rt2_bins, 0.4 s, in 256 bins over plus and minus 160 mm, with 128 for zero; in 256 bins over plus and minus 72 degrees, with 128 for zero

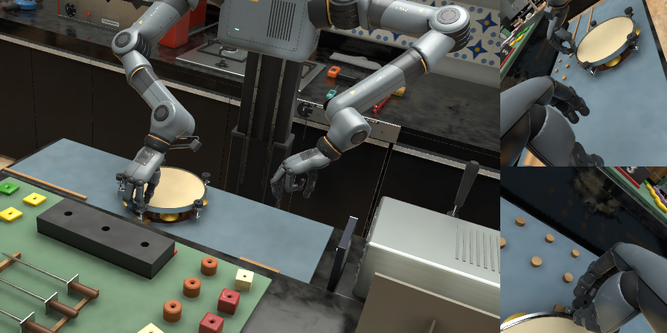R 595 -117 76, -1 1 -100, 97 -24 -1, 15, tips 10 30 123, 24 57 124, 6 65 125, -14 43 56. L 455 224 141, 0 0 -100, -45 89 0, 55, tips 16 -11 123, 27 -83 125, 6 -83 125, -13 -40 66. Base. Camera 1590 372 815, -85 -20 -48, -30 94 14

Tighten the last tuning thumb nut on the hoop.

0 128 128 128 128 128 121 255 128 131 125 128 128 128 128 125 126 128 128 128 128 128 128 128 128 128 107 128 128 128 128 128 128 128 128 128 128 128 128 128 128 128
